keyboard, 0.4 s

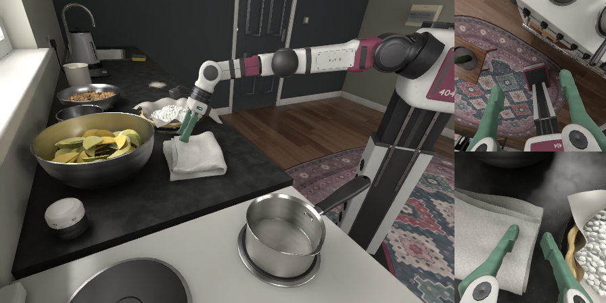R -123 362 688, -39 89 -22, -30 11 95, 42. L 515 92 237, 0 100 0, -96 0 30, 100. Camera 398, 3 52 85, 100 -5 0

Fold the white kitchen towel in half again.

R> d1 f1 s2 x36
